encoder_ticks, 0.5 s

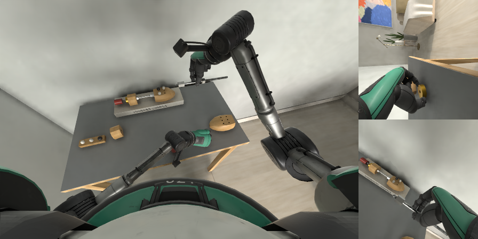R joints 39 18 -32 119 24 -104 29, 466 -62 1084, 0 1 -100, 97 25 0, 3, tips 15 35 125, 24 53 125, 6 52 126, -10 43 56, -22 42 51. L joints 5 12 -48 100 26 -41 -77, 368 -114 816, 66 -16 -73, 24 97 1, 19, tips 16 -23 124, 16 -69 126, 7 -45 63, -10 -43 56, -22 -41 51. Torso joints 347. Base. Head 0 54. Camera 88 0 1392, 55 0 -83, 0 -100 0
2495,2250,1689,3402,2320,866,2379,3,15,35,125,24,53,125,6,52,126,-10,43,56,-22,42,51,2107,2187,1497,3188,2340,1580,1175,19,16,-23,124,16,-69,126,7,-45,63,-10,-43,56,-22,-41,51,347,0,0,2048,2049,2668

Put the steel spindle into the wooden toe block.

2497,2250,1691,3399,2322,867,2377,0,15,46,122,23,49,124,5,45,123,-10,42,56,-21,42,51,2112,2189,1491,3161,2355,1605,1163,4,18,-44,119,18,-47,118,7,-45,62,-10,-43,56,-21,-41,51,347,0,0,2048,2049,2667
